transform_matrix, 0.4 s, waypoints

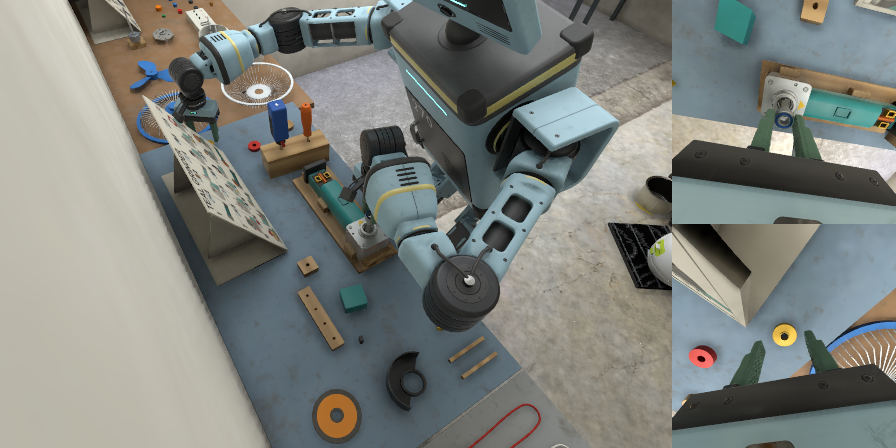R 617 -411 41, 0 0 -100, 88 -47 0, 56. L 323 115 145, 0 0 -100, 12 -99 0, 26. Base. Camera 633 588 861, -25 -54 -81, -92 39 3
right matrix: 0.468 0.884 -0.003 0.617 0.884 -0.468 -0.001 -0.411 -0.002 -0.002 -1.000 0.041; gripper: 0.056
left matrix: 0.993 0.116 -0.001 0.323 0.116 -0.993 0.000 0.115 -0.001 -0.001 -1.000 0.145; gripper: 0.026
base: 0.000 0.000 0.000

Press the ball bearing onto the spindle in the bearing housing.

right matrix: 0.468 0.884 -0.002 0.616 0.884 -0.468 -0.001 -0.412 -0.002 -0.001 -1.000 0.023
left matrix: 0.993 0.116 -0.001 0.323 0.116 -0.993 0.000 0.113 -0.001 0.000 -1.000 0.141; gripper: 0.016
